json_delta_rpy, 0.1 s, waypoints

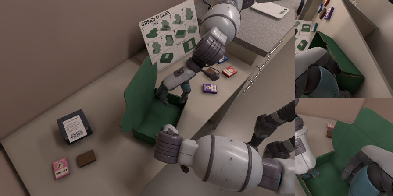R 756 59 970, -6 12 -99, 100 8 -5, 46, tips 21 25 153, 30 91 154, 5 92 155. L 821 196 841, 41 -9 -91, 50 85 14, 5, tips 22 -44 153, 30 -72 154, 6 -69 154. Base. Camera 870 528 1628, 0 -59 -81, -100 0 0

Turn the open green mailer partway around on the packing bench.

{"right": {"position": {"x": -29.2, "y": -73.0, "z": -6.0}, "rotation": {"roll": 0.7, "pitch": 0.3, "yaw": 0.6}, "thumb": {"thumb_x": 0.1, "thumb_y": -0.2, "thumb_z": -0.2}, "index": {"index_x": 0.0, "index_y": 0.3, "index_z": -0.3}, "middle": {"middle_x": 0.0, "middle_y": -1.4, "middle_z": -1.0}}, "left": {"position": {"x": -0.7, "y": -1.1, "z": -0.5}, "rotation": {"roll": 0.5, "pitch": -0.1, "yaw": 0.3}, "grip": 0.06, "thumb": {"thumb_x": -0.4, "thumb_y": -0.1, "thumb_z": -0.5}, "index": {"index_x": 0.1, "index_y": -1.4, "index_z": 0.0}, "middle": {"middle_x": 0.0, "middle_y": -0.5, "middle_z": -0.4}}, "base": {"forward": -0.3, "left": -0.3, "turn_left": 0.0}}
